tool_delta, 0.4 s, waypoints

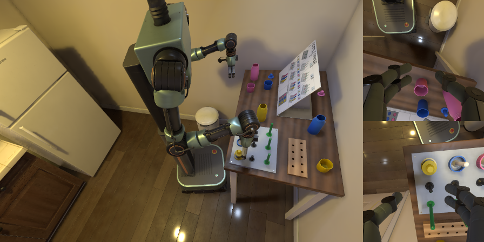R 133 837 429, 0 100 0, 37 0 93, 72, tips 0 -45 146, 12 44 146, -12 44 146. L 159 818 1000, 0 100 0, 12 1 99, 39, tips 0 28 145, 12 -28 147, -12 -28 147. Base. Camera 994, -18 77 61, 97 23 0

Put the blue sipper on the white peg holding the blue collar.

R500500500500500500501t500500500i500500500m500500500 L500500500500500500501t500500500i500500500m500500500 B534512371
